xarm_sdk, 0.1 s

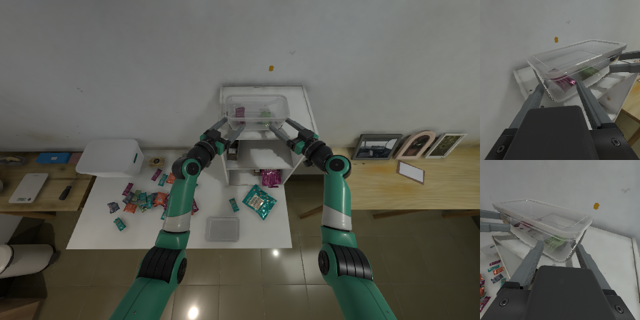R 648 -147 644, 82 52 -23, 53 -85 -1, 61. L 646 26 646, 83 -50 -23, -52 -86 1, 62. Base. Head 0 63. Camera 263 0 1108, 46 0 -89, 0 -100 0
right.set_servo_cartesian([647.6, -147.2, 644.4, -178.3, -76.9, 30.5])
right.set_gripper_position(651)
left.set_servo_cartesian([646.1, 25.9, 645.6, 178.7, -76.9, -29.8])
left.set_gripper_position(661)
base.move(0.0, 0.0, 0.0)
head.move(0.0, 62.9)

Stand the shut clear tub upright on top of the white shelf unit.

right.set_servo_cartesian([647.6, -139.2, 643.5, -179.2, -76.6, 32.2])
right.set_gripper_position(611)
left.set_servo_cartesian([644.3, 18.1, 646.2, 177.5, -76.9, -30.1])
left.set_gripper_position(608)
base.move(8.0, -2.6, 0.1)
